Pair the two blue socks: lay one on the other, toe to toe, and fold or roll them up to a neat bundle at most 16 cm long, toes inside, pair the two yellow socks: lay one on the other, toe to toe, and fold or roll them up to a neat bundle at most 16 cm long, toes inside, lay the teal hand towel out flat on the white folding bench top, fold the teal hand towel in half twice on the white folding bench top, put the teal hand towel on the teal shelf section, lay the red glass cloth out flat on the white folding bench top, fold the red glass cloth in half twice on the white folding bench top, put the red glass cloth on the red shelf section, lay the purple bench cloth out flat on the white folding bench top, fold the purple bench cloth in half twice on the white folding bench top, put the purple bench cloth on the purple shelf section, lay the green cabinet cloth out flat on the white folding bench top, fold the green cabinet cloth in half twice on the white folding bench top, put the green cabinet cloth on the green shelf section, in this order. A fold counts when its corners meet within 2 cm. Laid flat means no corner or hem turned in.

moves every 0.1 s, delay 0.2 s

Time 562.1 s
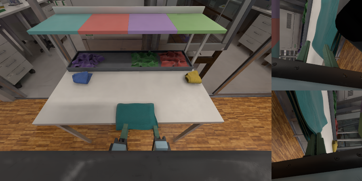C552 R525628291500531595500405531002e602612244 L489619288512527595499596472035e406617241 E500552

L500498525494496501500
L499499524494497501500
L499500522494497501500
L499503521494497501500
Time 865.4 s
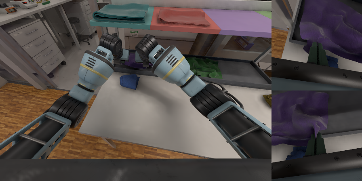C552 R518593377510581558599496488002e565572294 L481593383510581558599500483002e440582290 E500552

R515484486 L513484486
R516484486500501501500 L514483486500499499500
R516484487500502501500 L513484487
R516484486500502501500e517496498 L513484487500499499500
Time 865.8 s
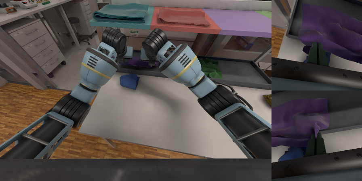C552 R524586370510581558599497486002e572573293 L486586377510581558599499484002e443581290 E500552

R516483486500502501500 L513483487499498499500
R517483486500502501500 L514483486499498499500
R517483485500502502500 L516483485500498499500
R519480485500502502500 L517481485500498498500e509493503
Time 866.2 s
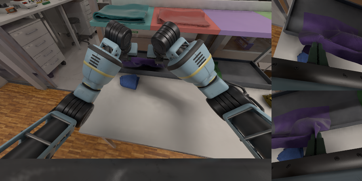C552 R531579365511580559599499483002e579572292 L492579371510581558599497486002e446580290 E500552

R521479484501502501500 L518479484500498498500
R522478483501503501500e522490497 L519478483501498498500
R523478482501503501500e528482497 L519478483501497498500
R523478483501503501500e531477496 L518479484501497498500
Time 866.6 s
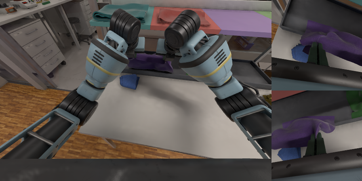C552 R540570357510580559598502481002e586571291 L500570364511581558599495489002e451577291 E500552

R520481485501503501500e528478495 L516481486501497499500e509488503
R517484488501502501500e523480494 L513484488501497499500e503486505
R513488491e518485495 L509488492e500488505
R510493494500502500500e511490497 L505493495e499492503
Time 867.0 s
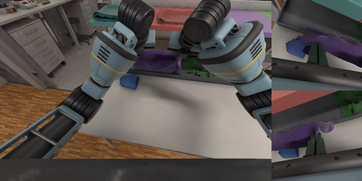C552 R548561351510579561597505478002e598563289 L508561357511579560599492492002e456573291 E500552

R506497497e506494498 L501497498500499500500e498496502
hold
hold
hold
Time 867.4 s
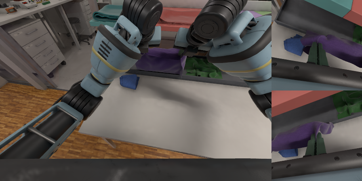C552 R551559348510578561597505477002e603558287 L510559354512579560599491492002e456570293 E500552

hold
hold
hold
hold
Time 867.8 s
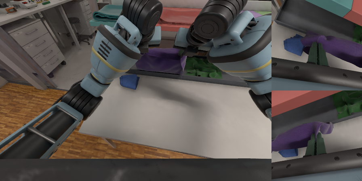C552 R551559348510578561597505477002e604558287 L510559354512579560599491492002e456570293 E500552

R504500500500502501500 L499500501500498500500
R507500500500503502500e507496497 L502500501e499495502
R511500499500506503500e510493495 L506500500500497500500e499493503
R513500498500508504500e512494494 L509499499500496499500e502492502
R515500497501509505500e514493492 L512499499499496498500e503491502
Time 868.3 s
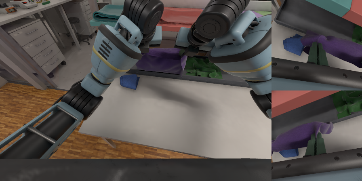C552 R552559348510578561597507475002e605558287 L511559354512579560599491493002e457569293 E500552

R517499497501510506500e517491491 L514500499499496498500e503488503
R518499497500510507500e518490490 L515500498500496498500e503487503
R518499497501510507500e517490489 L514499498500496498500e504487503
R516500497501510506500e515492490 L513499498500496498500e505488502
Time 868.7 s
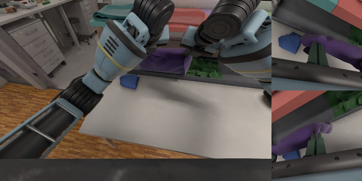C552 R557558347511578561592515464002e611555283 L517558353511579560599488497002e458565294 E500552

R514501497500509505500e512494491 L511500499499496499500e505490501
R511499498500507504500e509494493 L507500500499497499500e504491501
R508500499500504503500e507495495 L504500501500497499500e501494501
R505501500500503501500e504496497 Le499496501
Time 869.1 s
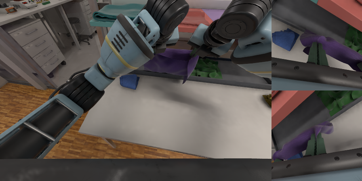C552 R563558345511579561585524453002e617551279 L524558352511579560599485502002e460560295 E500552

hold
L497500501
hold
hold
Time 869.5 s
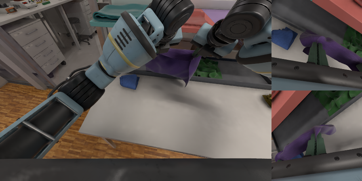C552 R565558345511579561583527450002e619550278 L526557352511579560599484503002e461558295 E500552

hold
hold
hold
hold
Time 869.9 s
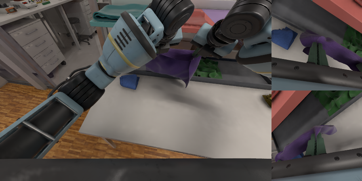C552 R565558345511579560583527450002e619550278 L526557351511579560599484503002e461558295 E500552

R502500501
R502494501e495505502 L498495502e492485504
R502485500e489507504 L497486502e486469505
R501477500501501499500e486503504 L496476502501499501500e489464502
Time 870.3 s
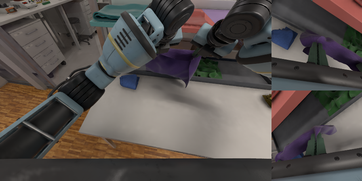C552 R565558345511579560582527450002e619550278 L526557351511579560599484503002e461558295 E500552

R502473500501501499500e484499504 L497473501e496469498
R502475500e484497503 L497475501500499500500e499473496
R502479501e484496501 L497478502e499475495
R501485502e484497498 L497485503e498478494
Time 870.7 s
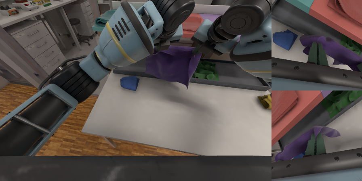C552 R565555347511578561583527451002e613558282 L526555354510578561599485503002e457552298 E500552

R501497502498501499500e485504496 L497497503499499501500e497485494
R502504501e489508497 L497505503
R502506501e495508499 L497506503499499500500
L497503502499499500500
